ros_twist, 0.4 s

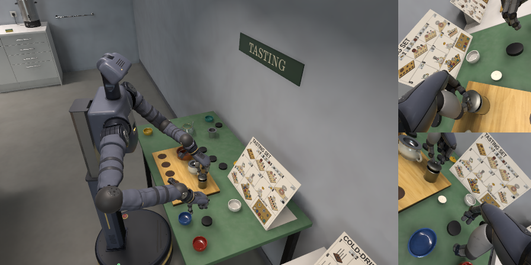R 419 -351 124, 0 0 -100, 87 50 0, 54, tips 15 12 124, 24 81 125, 6 81 126, -10 40 66, -22 39 59. L 476 -102 114, 0 0 -100, -87 50 0, 1, tips 15 -35 124, 16 -57 125, 6 -45 63, -10 -43 56, -22 -42 51. Base. Camera 324 -1249 1186, 9 82 -56, 99 -11 0

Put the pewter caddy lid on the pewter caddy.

right_twist: {linear: {x: 0.000, y: 0.000, z: 0.000}, angular: {x: 0.00, y: 0.00, z: 0.00}}
right_gripper: {position: 0.054}
right_thumb: {thumb_x: 0.000, thumb_y: 0.000, thumb_z: 0.000}
right_index: {index_x: 0.000, index_y: 0.000, index_z: 0.000}
right_middle: {middle_x: 0.000, middle_y: 0.000, middle_z: 0.000}
right_ring: {ring_x: 0.000, ring_y: 0.000, ring_z: 0.000}
right_little: {little_x: 0.000, little_y: 0.000, little_z: 0.000}
left_twist: {linear: {x: 0.003, y: 0.002, z: -0.031}, angular: {x: 0.00, y: 0.00, z: 0.00}}
left_gripper: {position: 0.000}
left_thumb: {thumb_x: 0.000, thumb_y: 0.000, thumb_z: 0.000}
left_index: {index_x: 0.000, index_y: 0.000, index_z: 0.000}
left_middle: {middle_x: 0.000, middle_y: 0.000, middle_z: 0.000}
left_ring: {ring_x: 0.000, ring_y: 0.000, ring_z: 0.000}
left_little: {little_x: 0.000, little_y: 0.000, little_z: 0.000}
cmd_vel: {linear: {x: 0.000, y: 0.000}, angular: {z: 0.000}}
